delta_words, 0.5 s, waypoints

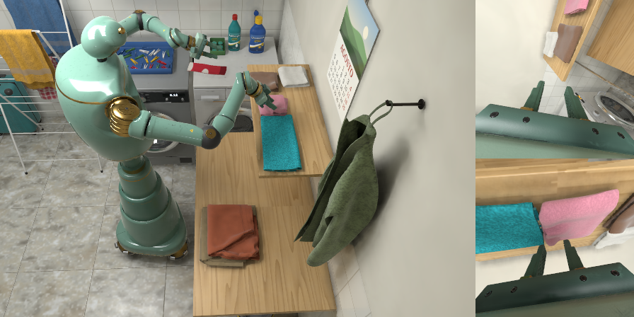R 193 1129 1169, 65 74 16, -23 0 97, 35. L -66 1068 1452, 90 42 12, -40 91 -12, 40. Base. Camera 2450, 3 80 60, 100 -3 0

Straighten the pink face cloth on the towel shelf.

R left 30 up 43 near 48 ccw 6 tipright 2 open 25 B500500500
